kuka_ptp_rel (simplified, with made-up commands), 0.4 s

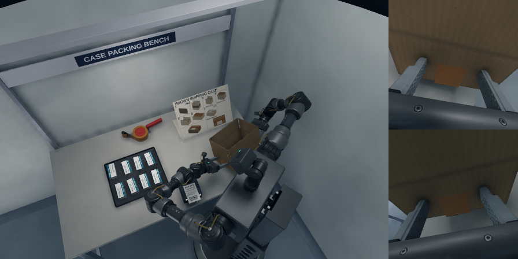R joints 14 99 -67 95 -27 74 -143, 233 -498 128, 4 93 -36, 89 -20 -42, 80. L joints 69 5 -105 104 -13 3 -91, 298 -208 127, -36 -86 -35, -89 20 42, 80. Torso joints 705. Base. Camera 3 527 1649, 32 -45 -83, -81 -59 2

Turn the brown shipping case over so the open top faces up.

R: PTP_REL {A1 3.19, A2 2.66, A3 -9.00, A4 4.41, A5 14.96, A6 -8.42, A7 -5.63}
R: GRIP(79.9)
L: PTP_REL {A1 1.73, A2 -1.33, A3 -3.03, A4 3.63, A5 0.49, A6 -11.38, A7 -11.70}
L: GRIP(80.0)
